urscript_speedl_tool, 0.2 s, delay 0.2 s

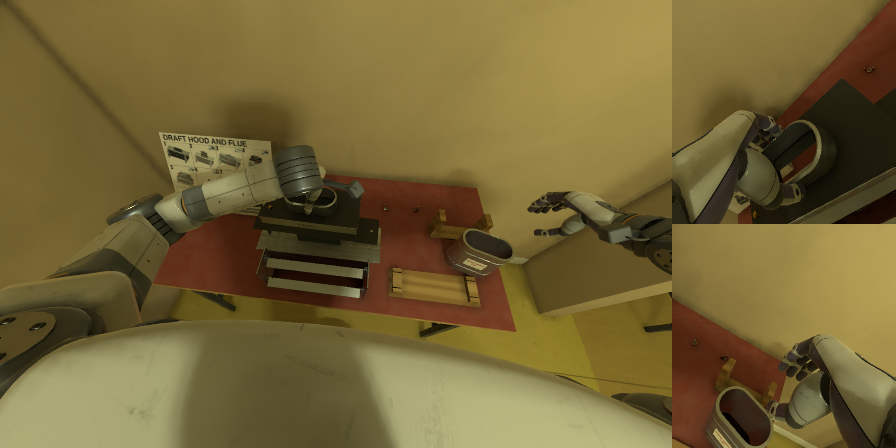R 480 445 292, -16 95 27, 8 -26 96, 41, tips 15 19 124, 21 75 125, 4 75 125, -12 76 121, -28 77 109. L -64 462 371, -18 98 1, -17 -2 -99, 62, tips 15 -9 124, 21 -86 125, 5 -86 126, -12 -86 122, -27 -81 109. Base. Camera 777, 0 85 53, 100 0 0

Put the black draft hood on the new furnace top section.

speedl(in_tool([0.000, 0.000, 0.000, 0.00, 0.00, 0.00]), a=5) # right
rq_move(145) # right
set_thumb([0.000, 0.000, 0.000]) # right
set_index([0.000, 0.000, 0.000]) # right
set_middle([0.000, 0.000, 0.000]) # right
set_ring([0.000, 0.000, 0.000]) # right
set_little([0.000, 0.000, 0.000]) # right
speedl(in_tool([0.013, 0.004, 0.038, -0.01, -0.01, -0.02]), a=5) # left
rq_move(130) # left
set_thumb([0.000, 0.000, 0.000]) # left
set_index([0.000, 0.000, 0.000]) # left
set_middle([0.000, 0.000, 0.000]) # left
set_ring([0.000, 0.000, 0.000]) # left
set_little([0.000, 0.000, 0.000]) # left
set_base([0.000, 0.000, 0.00])
